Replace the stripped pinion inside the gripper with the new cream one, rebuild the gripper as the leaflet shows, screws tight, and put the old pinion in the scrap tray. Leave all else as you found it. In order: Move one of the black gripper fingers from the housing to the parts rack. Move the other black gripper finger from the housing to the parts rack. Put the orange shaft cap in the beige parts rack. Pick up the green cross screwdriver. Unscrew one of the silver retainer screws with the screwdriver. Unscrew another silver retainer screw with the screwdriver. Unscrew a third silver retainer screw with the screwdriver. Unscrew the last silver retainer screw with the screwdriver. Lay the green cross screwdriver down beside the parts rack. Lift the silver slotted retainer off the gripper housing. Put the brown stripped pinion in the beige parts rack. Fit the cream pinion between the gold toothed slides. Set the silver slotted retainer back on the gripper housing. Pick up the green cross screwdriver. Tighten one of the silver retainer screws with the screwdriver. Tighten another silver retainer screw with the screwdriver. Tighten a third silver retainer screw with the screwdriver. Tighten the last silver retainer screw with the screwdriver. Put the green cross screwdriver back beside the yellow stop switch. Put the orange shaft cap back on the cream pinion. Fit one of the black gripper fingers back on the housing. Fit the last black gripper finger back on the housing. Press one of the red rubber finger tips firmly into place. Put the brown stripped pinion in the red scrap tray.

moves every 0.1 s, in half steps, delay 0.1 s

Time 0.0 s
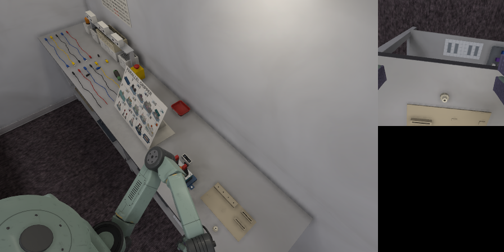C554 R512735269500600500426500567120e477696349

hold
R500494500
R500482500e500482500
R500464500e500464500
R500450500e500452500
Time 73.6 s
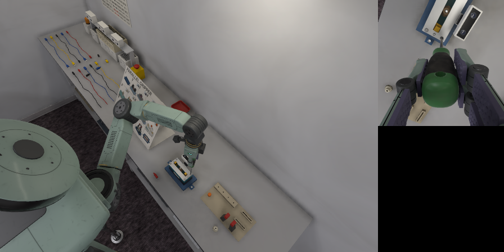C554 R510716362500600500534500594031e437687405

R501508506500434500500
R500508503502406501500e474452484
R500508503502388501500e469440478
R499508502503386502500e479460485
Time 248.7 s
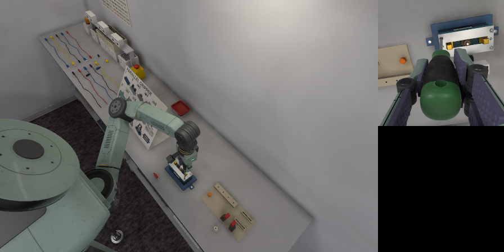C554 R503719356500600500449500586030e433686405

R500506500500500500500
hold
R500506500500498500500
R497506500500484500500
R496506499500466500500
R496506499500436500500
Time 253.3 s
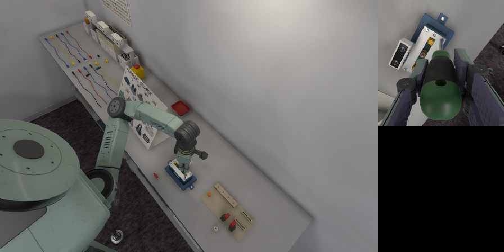C554 R502717356500600501460500408030e432684404

R500500500499610502500e497498500
R500500500499610502500e495490497
R500498500500610500500e502504501
R500498500500610500500e502504501
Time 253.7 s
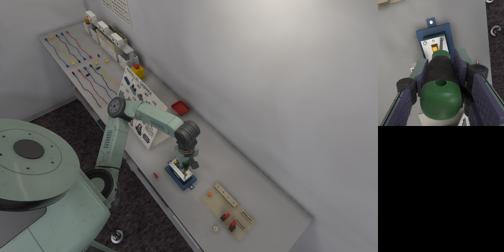C554 R502717356500600500406500465030e432684404

R500500500500610500500e498498499
R500500500500608500500e498496499
R500500500500610500500e500500500
R500500500499612502500e502502501
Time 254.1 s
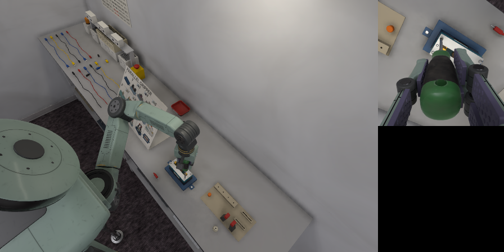C554 R502717356500600500409500542030e432685404

R500502500499604502500e506508502
R500506500500566500500
R500512500
R500510500500504500500
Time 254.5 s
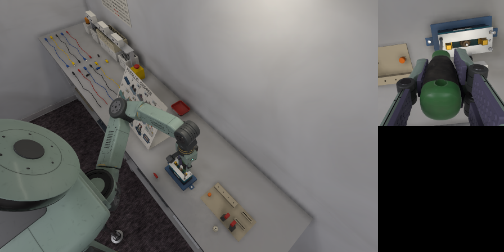C554 R502718356500600500448500586030e433686405

R500506500
hold
hold
R500506500500484500500
R497506500500464500500
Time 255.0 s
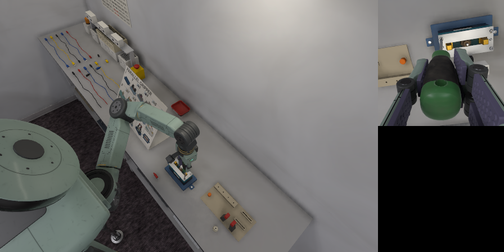C554 R502718356500600500448500585030e433687405

R497506500502434501500
R498506499502408501500e467446481
R500506500502392501500e469444478
R500506500500392500500e484472488
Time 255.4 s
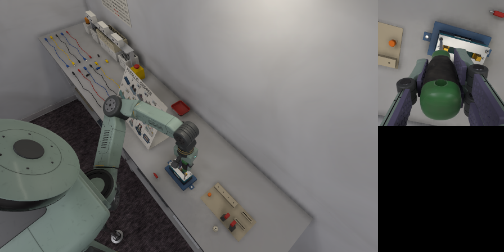C554 R502718356500600501412500548030e429680403

R500506500500394500500e498498499
R500506500500392500500e498498499
R500506500500390500500e496498499
R500506500498390499500e499504502
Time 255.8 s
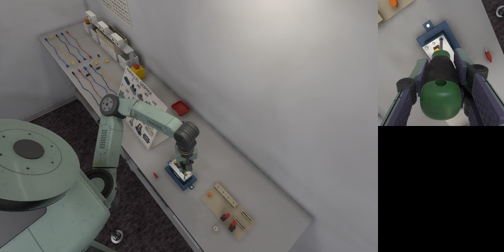C554 R502718356500600501403500475030e427676401

R500506500498390499500e501510506
R500506500500390500500e499506504
R500506500500390500500e499504502
R502506501500390500500e499504502
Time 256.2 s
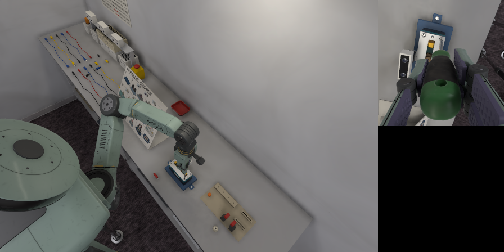C554 R502718356500600501448500414030e427676401

R502506501501390498500e497500500
R500506500501392498500e496502502
R500506500501390498500e499508504
R502506501501392498500e497500500
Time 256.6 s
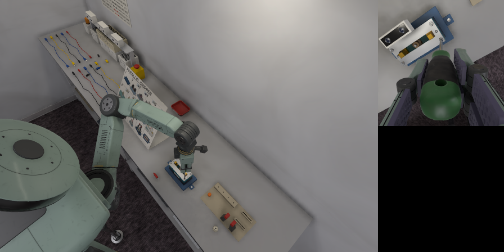C554 R502718355499600500523500403030e427676401

R502506501501390498500e494496498
R502506501501390498500e497502500
R502506501501390498500e502508504
R502506501501390498500e497498500
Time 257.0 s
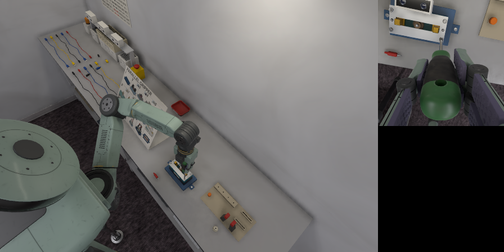C554 R502718355500600500584500446030e427676401

R502506501503390500500e497498500
R499506502503392500500e499502502
R500506503503390500500e495494497
R500506503501398498500
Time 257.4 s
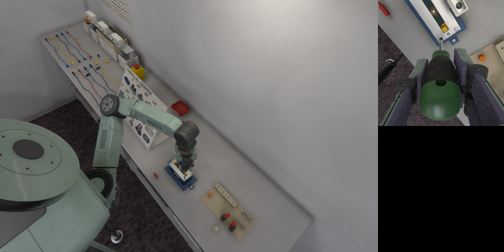C554 R502718355500600500598500520030e427677401

R500506503503434500500
R500506500502472501500
hold
hold
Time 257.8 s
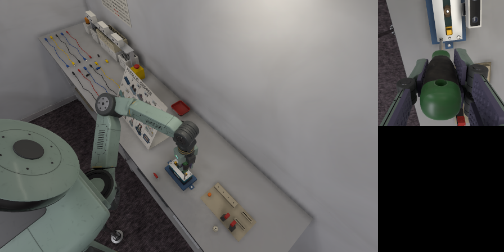C554 R502718355500600500583500555030e424672399

R499506502500504500500
R499504502500508500500
R499496502502508501500
R500486500
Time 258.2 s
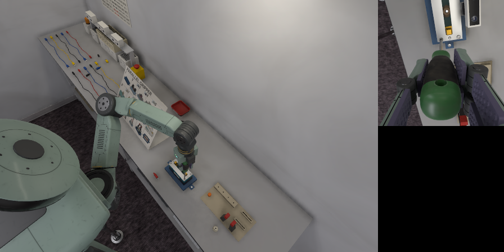C554 R502718356500600500585500552030e424673399

R500484500
hold
hold
hold
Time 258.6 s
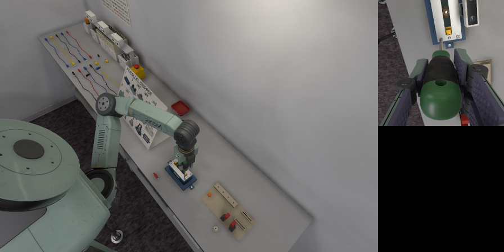C554 R502716356500600501586500551030e425672399

R500484500
R501468498e504496498
R505470489500504500500e512494496
R512484476500510500500
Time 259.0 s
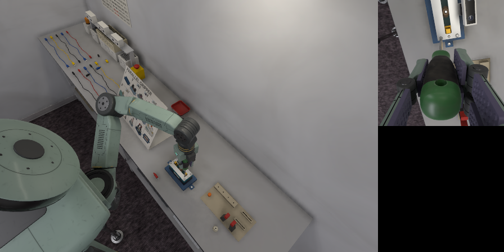C554 R502712355500600500586500551030e425671398

R525494454500518500500
R537498433500526500500e575508494
R547504413498534499500e603520492
R551510407498536499500e606516482
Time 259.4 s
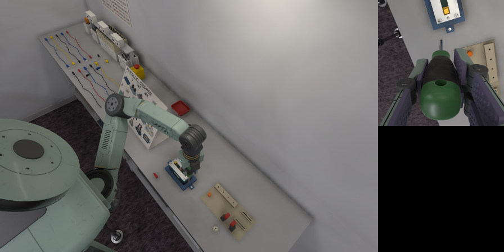C554 R508711344500600500593500538030e435670397

R554518403500538497500e601504468
R553524400501540498500e599504460
R551528404500538500500e597510456
R551532407498538499500e606538457
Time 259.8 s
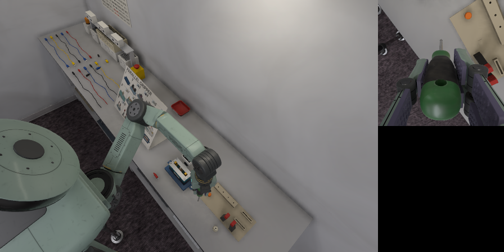C554 R519715324500600501599500511030e457672390

R553534405498540499500e605544452
R553536405498540499500e595534442
R551532404498538499500e583522434
R547530413500534497500e569520436
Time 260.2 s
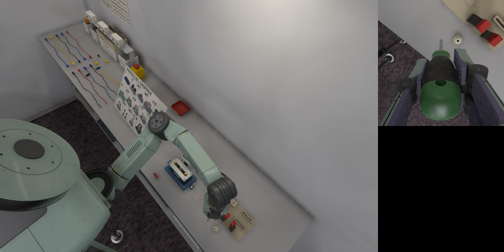C554 R529722304499600501598501482030e479679379

R540526430500528497500
R527518451498528499500
R517508473498558499500
R506502492498592499500e513522495
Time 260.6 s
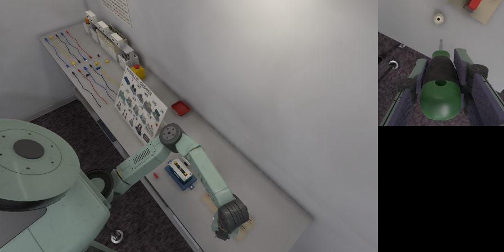C554 R536727290500600500591501459030e490682367

R502500501498610499500e508522503
R499500502500614500500
R500500500500616500500
R500500500500612500500e506512499
